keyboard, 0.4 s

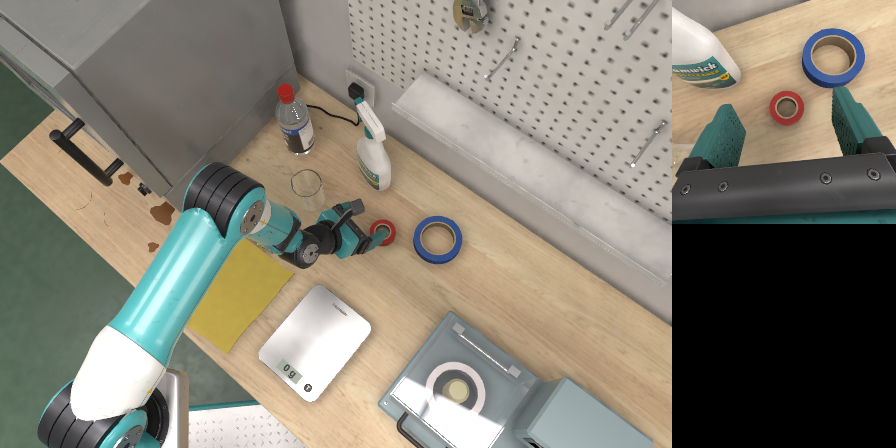R -34 1130 418, 67 59 46, 61 -9 -78, 82. Camera 2162, -8 93 35, 100 9 0

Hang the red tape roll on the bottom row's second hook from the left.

> d11 f52 w12 i3 e2 j2
